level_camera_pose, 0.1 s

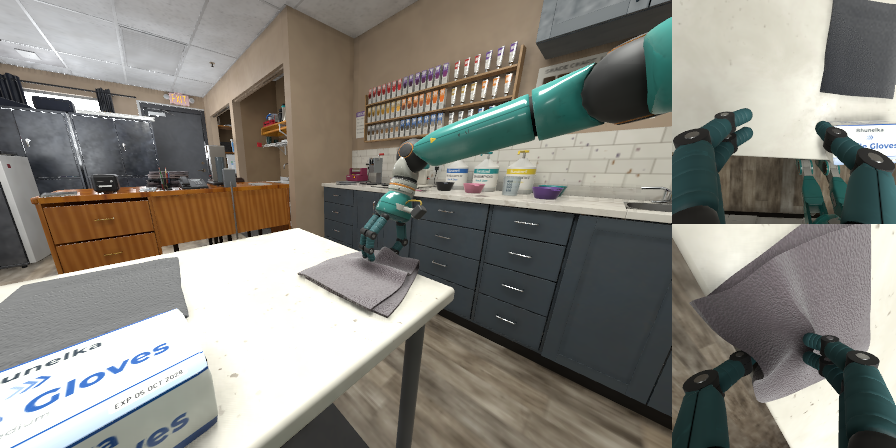R 100 197 484, -30 94 -15, -84 -33 -43, 45, tips 0 -34 146, 12 29 147, -12 29 147. L -474 -35 17, -19 96 22, 76 0 65, 70, tips 0 44 146, 12 -42 147, -12 -43 147. Head -40 14. Camera 1082, 0 25 97, 100 0 0
R525549371470594485416467457045t500500500i500500500m500500500 L381491254481596522576500565070t500500500i500500500m500500500 E500500

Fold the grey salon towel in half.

R526549371474595486416470455063t500493499i500511499m500510499 E501500
